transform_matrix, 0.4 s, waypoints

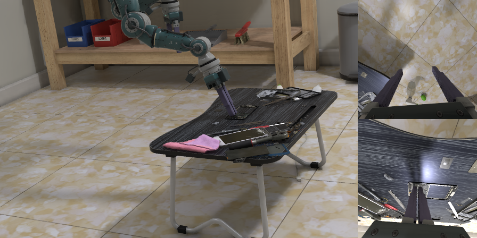R 277 -451 18, 27 -26 -93, 71 71 1, 3. L 242 -6 160, 0 0 -100, 0 100 0, 80. Camera -356 -2141 608, 25 92 -31, 95 -30 -12
right matrix: -0.654 0.707 0.269 0.277 0.657 0.707 -0.262 -0.451 -0.376 0.005 -0.927 0.018; gripper: 0.003
left matrix: -1.000 0.000 0.000 0.242 0.000 1.000 0.000 -0.006 0.000 0.000 -1.000 0.160; gripper: 0.080

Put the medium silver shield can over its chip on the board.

right matrix: -0.651 0.714 0.259 0.270 0.661 0.701 -0.268 -0.388 -0.373 -0.003 -0.928 0.034; gripper: 0.032
left matrix: -1.000 0.000 0.000 0.241 0.000 1.000 0.000 -0.005 0.000 0.000 -1.000 0.161
